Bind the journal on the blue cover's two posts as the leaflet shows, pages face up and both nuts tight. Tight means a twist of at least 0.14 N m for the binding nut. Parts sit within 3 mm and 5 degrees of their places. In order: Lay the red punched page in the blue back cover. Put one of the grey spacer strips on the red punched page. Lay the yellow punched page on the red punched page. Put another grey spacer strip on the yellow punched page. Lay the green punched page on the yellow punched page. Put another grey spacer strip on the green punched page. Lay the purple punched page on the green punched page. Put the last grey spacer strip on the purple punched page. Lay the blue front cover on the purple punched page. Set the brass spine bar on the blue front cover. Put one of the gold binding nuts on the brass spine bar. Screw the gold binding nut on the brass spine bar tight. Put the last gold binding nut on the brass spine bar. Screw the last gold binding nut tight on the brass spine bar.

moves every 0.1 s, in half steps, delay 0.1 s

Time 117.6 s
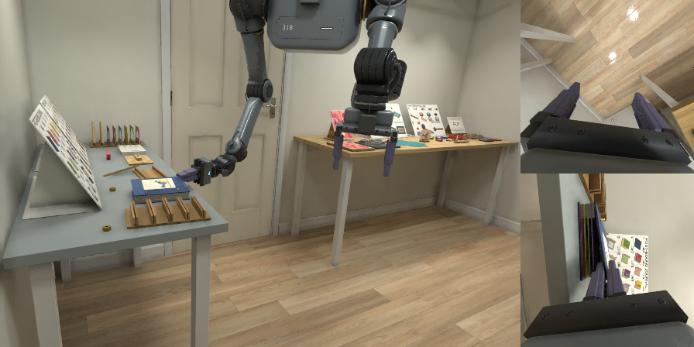C515 R433587538435506425505401488008e499510621 L557544428500600500595500470094e582505513

R507498509
R517498520
R527496535502498502500
R523494539508494501500
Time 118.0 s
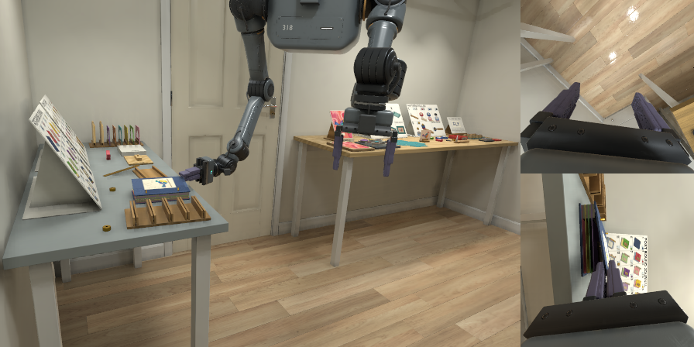C515 R437587542435507424505401487008e502508625 L557544428500600500595500470094e582505513

R504492534514490500500e483476555
R483490522520484499523
R470488514526480499500
R463490511528478498500
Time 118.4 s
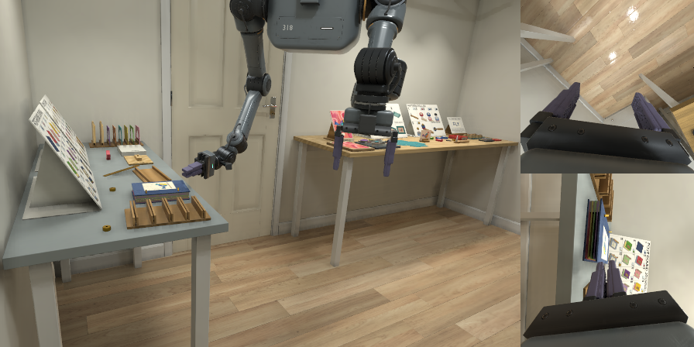C515 R434584548444519420507404473013e495502638 L557544428500600500595500470094e582505513

R459490513530476498500
R457492513530476498500
R453492514530476498500
R451494512530476498500
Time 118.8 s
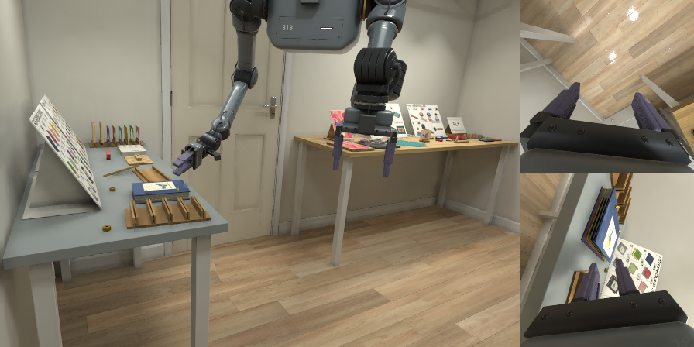C515 R425583551459538417512412453031e479495649 L557544428500600500595500469094e582505513

R449496512530476500500
R449498514530478500500
R450498516530478498500
R448498517530476498500
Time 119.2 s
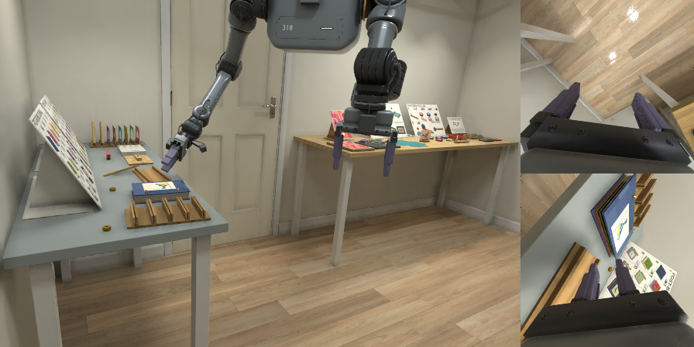C515 R414582554474557423521425437031e460486652 L557544428500600500595500470094e582505513

R444496519530476498500
R444498521530478498500e407452485
R446500523530478498500e410452477
R449502525530476498500e416454470
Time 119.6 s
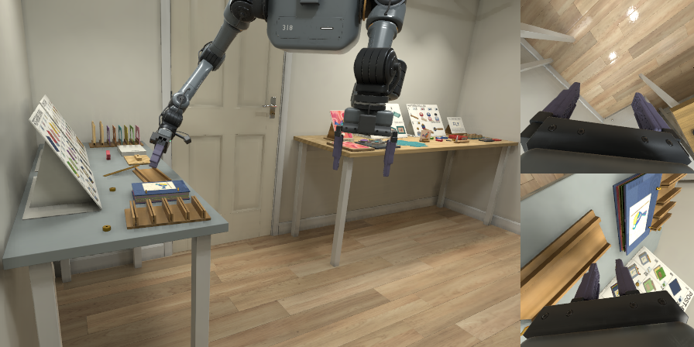C515 R402581559487574434533440427031e440476649 L557544428500600500595500470094e582505513

R448500523530476498500
R450502522530478498500
R450504520530478500500
R450504520530476500500
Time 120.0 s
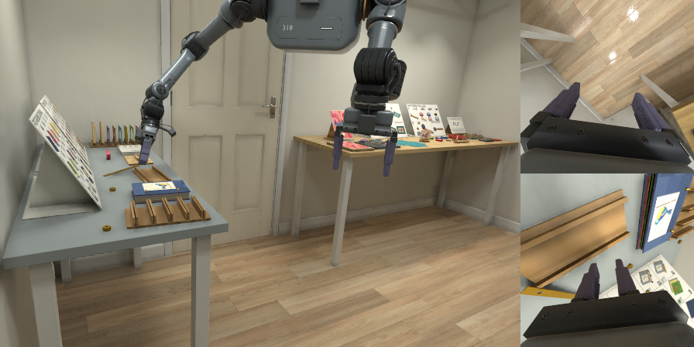C515 R391582564498587451546457422031e424468641 L557544428500600500595500469094e582506513

R450502520530476498500
R450500520530478498500
R452500522532478498500
R452502522532476498500
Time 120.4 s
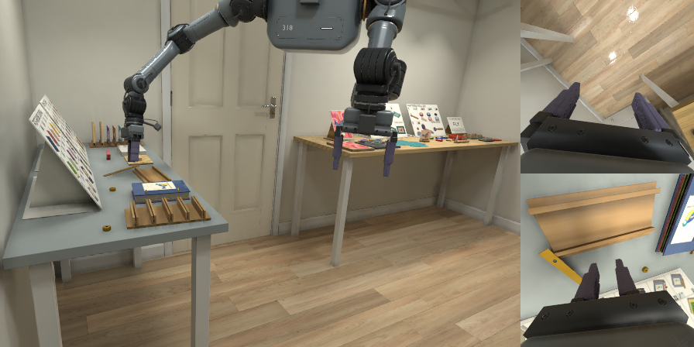C515 R380582569506596473559475423031e412463627 L557544428500600500595500470094e582506513

R450504522530476500500
R452504522530478500500e489532433
R458506521530478498500e497540428
R470508516526480499500
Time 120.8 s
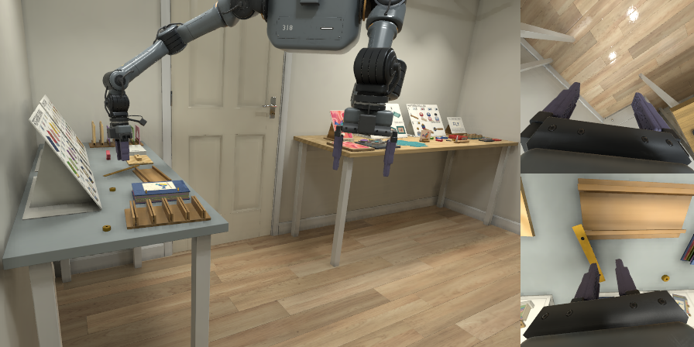C515 R369583574510599497572491431031e409469611 L557544429500600500595500470094e582506513

R477510511520484499500
R487510508514490500500
R494508503
R498506502502498500500
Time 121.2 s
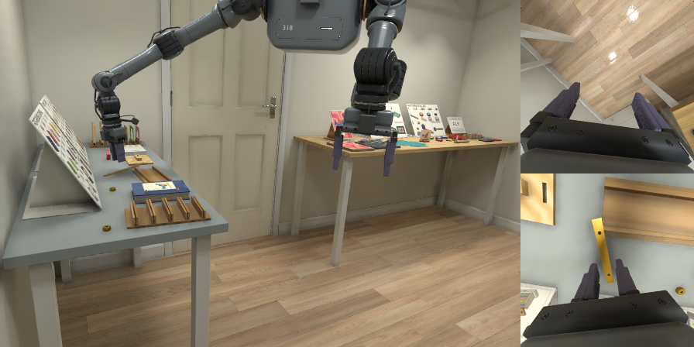C515 R366585576510599508577497436031e409473602 L557544428500600500595500470094e582506513

R500504502
hold
hold
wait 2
R500506500
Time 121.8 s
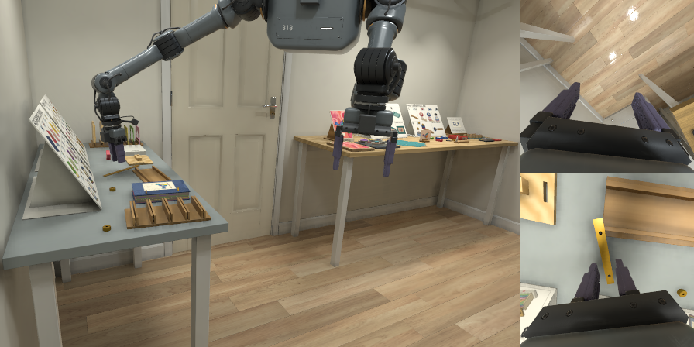C515 R366585576510599508577497437031e409473601 L557544428500600500595500470094e582506513

R502516502502502502500
R503528506
R503536510502500502500
R503534510502500502500
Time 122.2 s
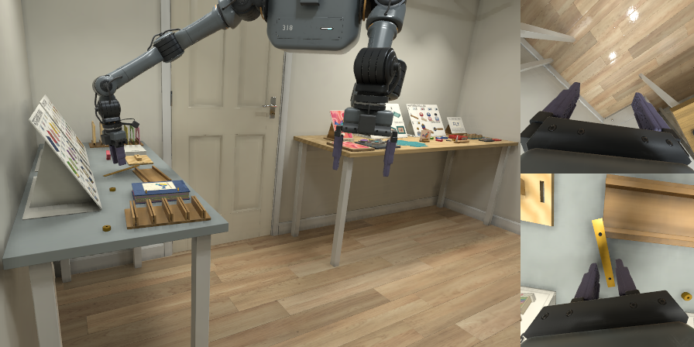C515 R366589577509599509577499436031e410477598 L557544428500600500595500470094e582506513

R503528506502500502500
R500520502
R500512500
hold
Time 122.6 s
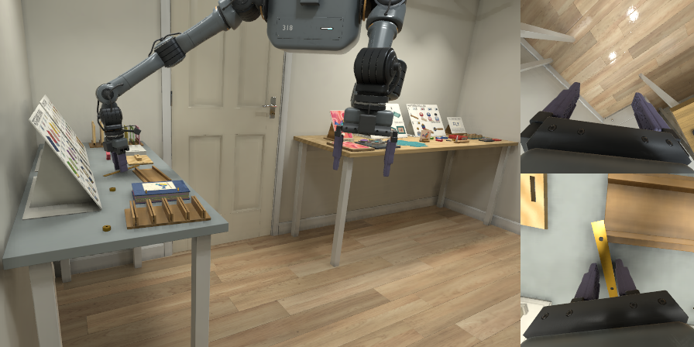C515 R366595578508599510577500436031e412480594 L557544428500600500595500470094e582506513

hold
R498500500500500500469
hold
hold
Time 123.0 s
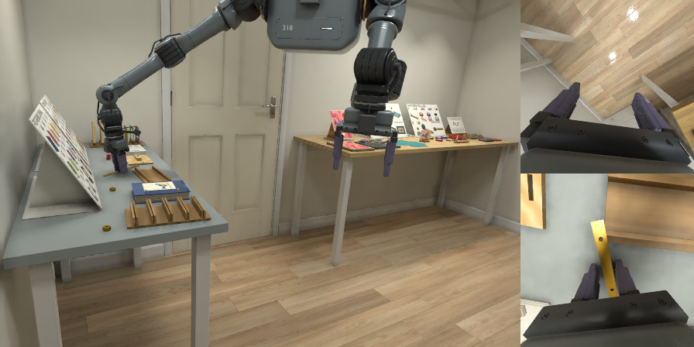C515 R366595578509599511577500436031e412480594 L557544428500600500595500470094e582506513

hold
hold
hold
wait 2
R502492500
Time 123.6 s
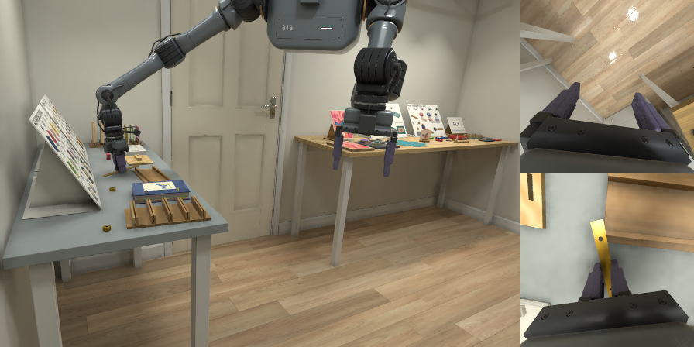C515 R366595578509599511577500436017e412480594 L557544428500600500595500470094e582506513

R506484497
R515476488500504502500
R528472470498508502500
R548476450496512502500
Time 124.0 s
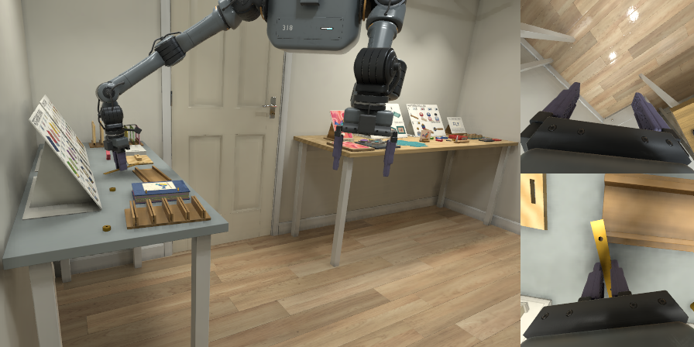C515 R369591576507599510576501434017e411476602 L557544429500600500595500469094e582506513

R562484432496514502500
R567490427496516502500
R568490429496516502500
R568492429498514502500
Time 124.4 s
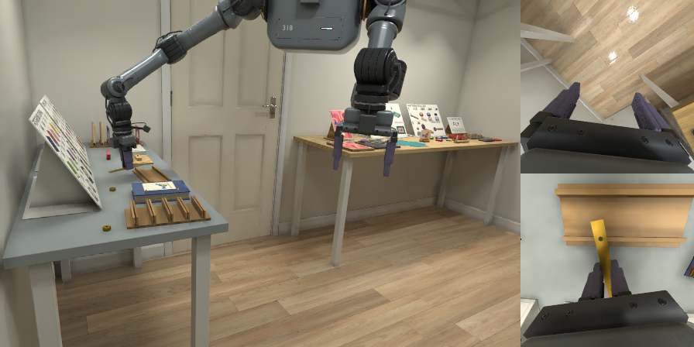C515 R382588561506600507568501426017e412477606 L557544428500600500595500470094e582506513

R567492425498514502500
R569492423496514502500
R569494427496514502500
R567492427496514502500
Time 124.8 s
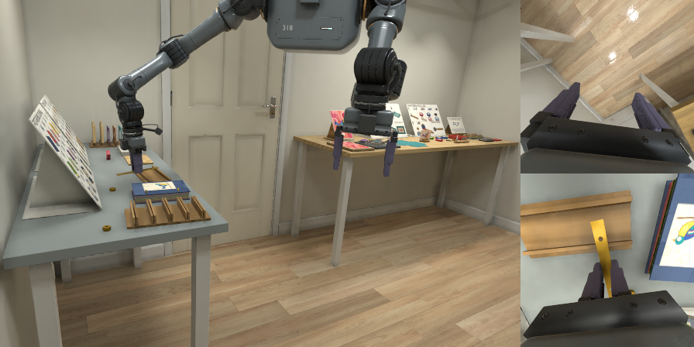C515 R397586545504600504559501420017e415483602 L557544428500600500595500470094e582506513

R567492425498514502500
R567494427499514504500
R568498429497514504500
R566500433496514502500
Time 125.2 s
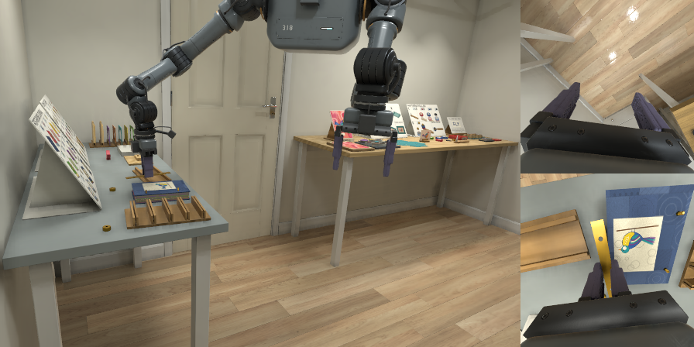C515 R412585528502600502550501413017e420490594 L557544428500600500595500470094e582506513

R561500438498514502500
R548504448498510502500
R533506462498506502500
R517504478498504502500
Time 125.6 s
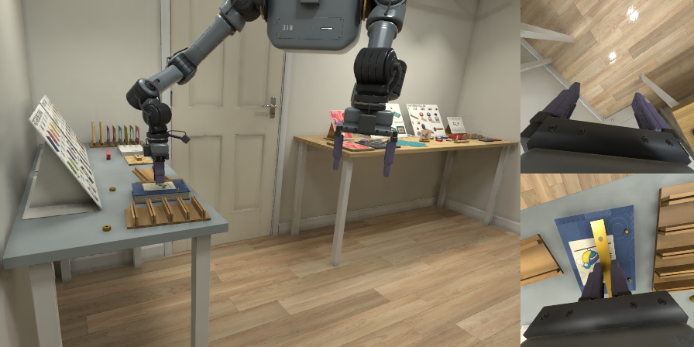C515 R424585516500600500542500409017e426496586 L557544428500600500595500470094e582506513

R507502489
R501502496
hold
hold
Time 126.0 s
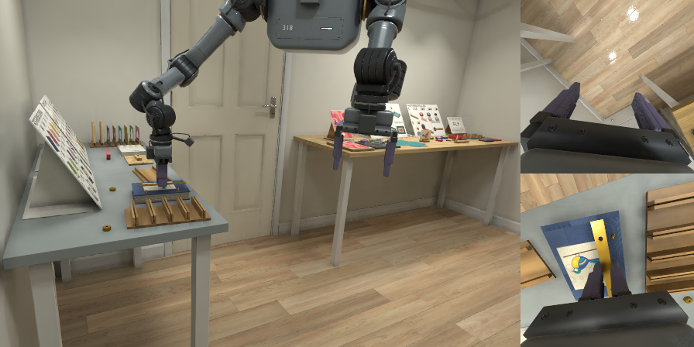C515 R425586513499600500541500409017e426496585 L557544428500600500595500470094e582506513

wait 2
R502502488
R505502475500502500500
R507502473
R504502481
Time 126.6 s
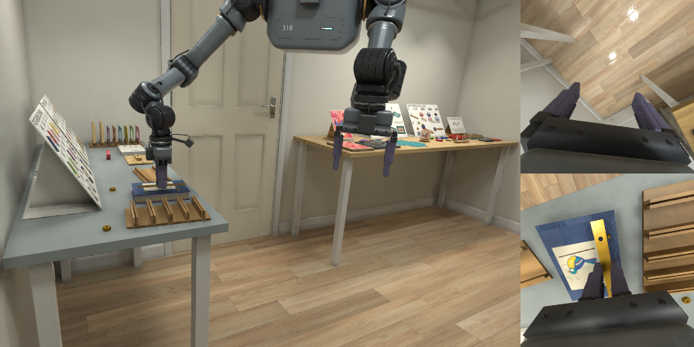C515 R426586510499600500540500409017e428497581 L557544428500600500595500470094e582506513

R501506492
R502510498
R500514500
R498516502
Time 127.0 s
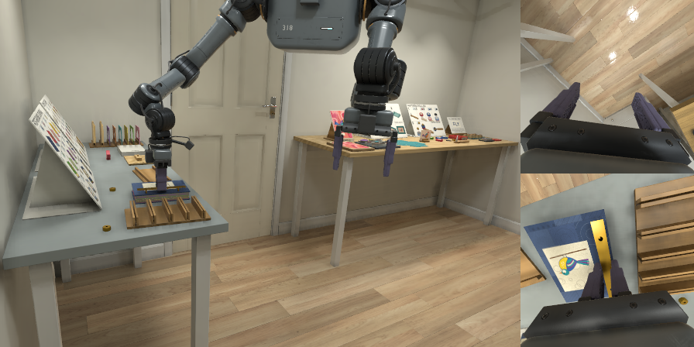C515 R426588508499600500540500409017e428497579 L557544428500600500595500470094e582506513

R498514502500500500500
hold
hold
R499500504
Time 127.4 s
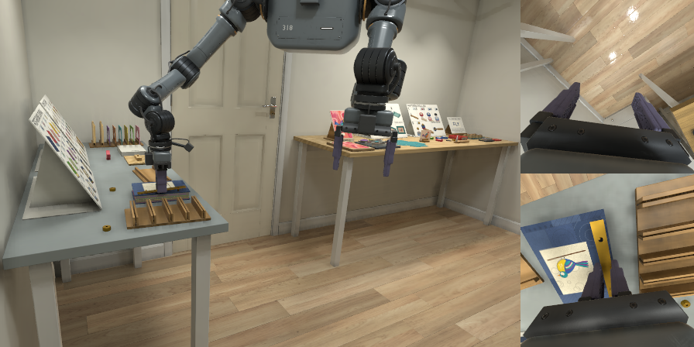C515 R426589508500600500540500408017e429497579 L557544428500600500595500470094e582506513

R499494506
R498484512
R494478519
R492484519
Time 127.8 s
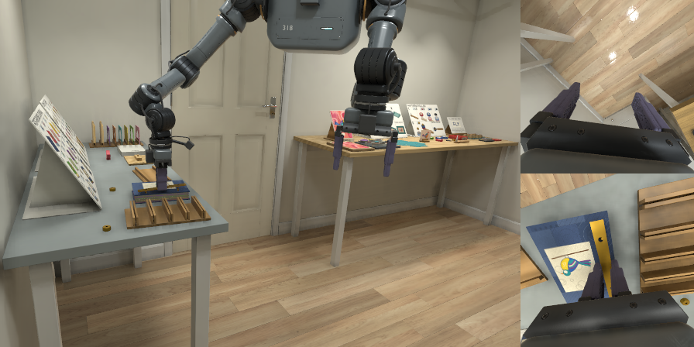C515 R426586511499600500540500409017e427497582 L557544428500600500595500470094e582506513

R494494515
R497502506
R500502500
hold
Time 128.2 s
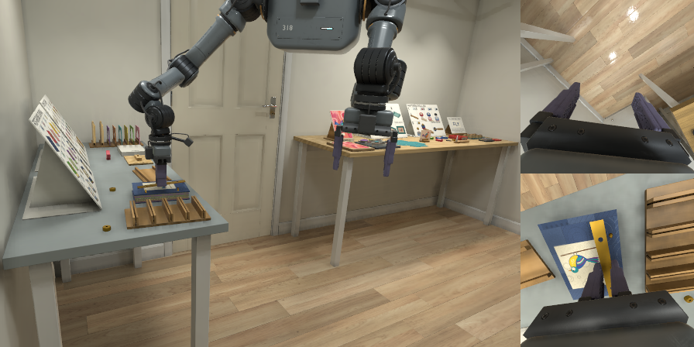C515 R425586513500600500540500408017e427496584 L557544428500600500595500470094e582506513

R500500498
hold
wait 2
R503500492497502504500
R506502483493502509500
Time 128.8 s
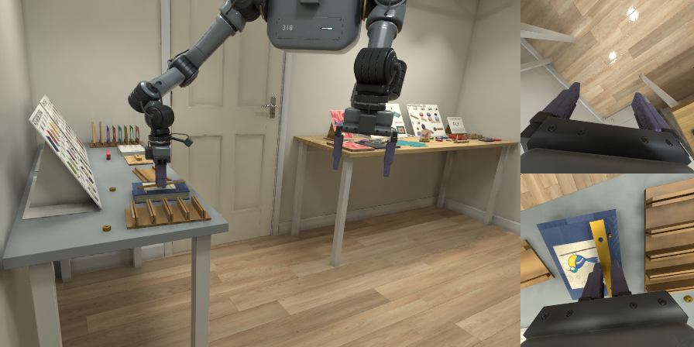C515 R425586512498600499540500408017e427496584 L557544428500600500595500470094e582506513

R506502485493502509500
R503502490495502507500
R499504494
R500508498
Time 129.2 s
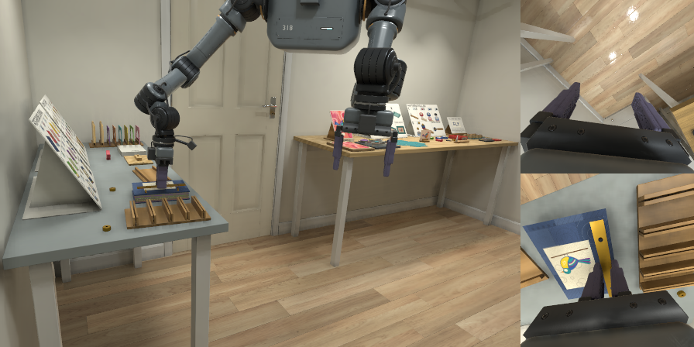C515 R426587509493600496539499408017e428497585 L557544428500600500595500470094e582506513

R500512500
R500514500
R500510500
hold
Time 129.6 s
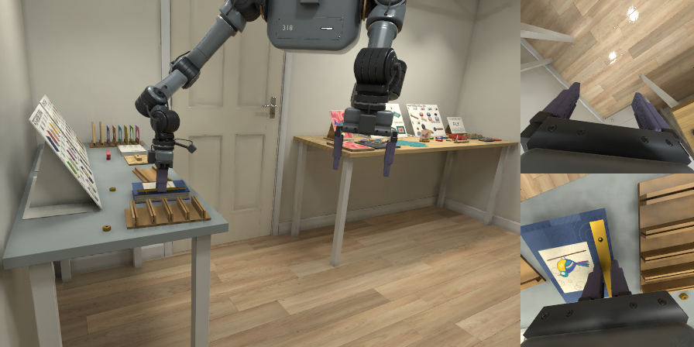C515 R426589509493600496539498408017e428498584 L557544428500600500595500470094e582506513

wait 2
R500502500
R500504498
hold
R500500500500500500515
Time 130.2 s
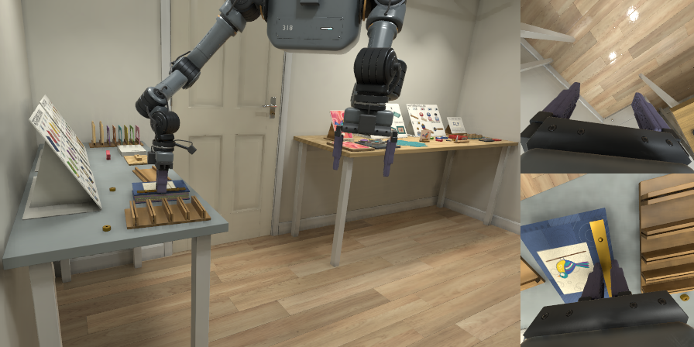C515 R426590509493600496539499408017e428498584 L557544429500600500595500470094e582506513

R500500500500500500509
hold
hold
hold
